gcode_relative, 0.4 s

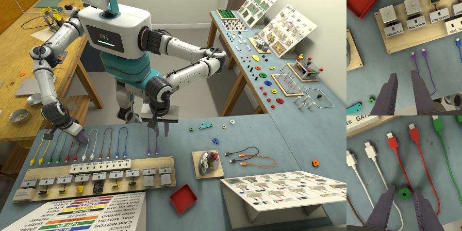R 545 26 14, 0 0 -100, 2 -100 0, 37. L 406 444 198, 0 0 -100, 37 -93 0, 26. Base. Camera 691 617 782, -54 -23 -81, -43 90 2

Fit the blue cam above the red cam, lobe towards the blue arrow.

T1 G91 G1 X0.0 Y-0.1 Z0.0 A0.4 B-0.1 C0.0 S0.5
